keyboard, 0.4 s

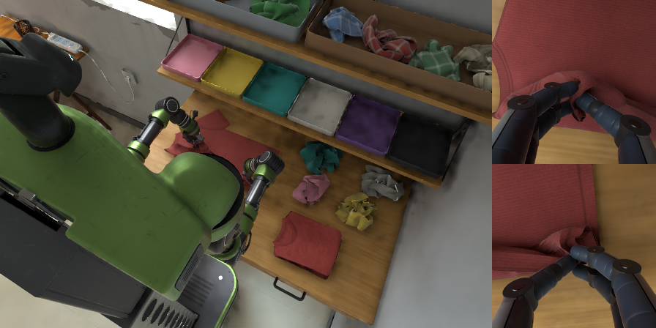R 44 1205 614, 1 100 1, 87 0 -50, 0, tips 0 -6 145, 12 5 146, -12 4 146. L -218 1183 809, 6 99 10, 93 -2 -38, 0, tips 0 10 144, 12 -4 146, -12 -3 146. Base. Camera 2017, 1 86 50, 100 -1 0

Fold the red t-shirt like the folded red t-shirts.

R> d3 f14 w5 L> d5 f31 w13 i1
